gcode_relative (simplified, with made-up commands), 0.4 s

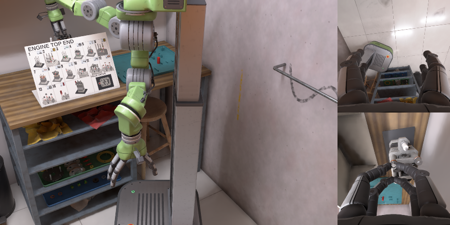R 531 -524 1031, -14 -7 -99, 47 -88 0, 6, tips 18 -11 146, 18 12 146, -18 5 145, -18 -5 145. L 96 468 924, 0 0 -100, 93 37 0, 126, tips 18 74 147, 18 -74 147, -18 -74 147, -18 74 147. Base. Camera 22 1412 1782, -4 -84 -54, -100 3 2

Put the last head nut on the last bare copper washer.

T1 G91 G1 X0.0 Y0.0 Z0.0 A0.0 B0.0 C0.0 S9.7
T1 M100 (thumb) 0.1 -23.4 11.5
T1 M100 (index) 1.0 33.2 18.2
T1 M100 (middle) 0.0 30.2 18.5
T1 M100 (ring) 0.0 -30.2 18.5
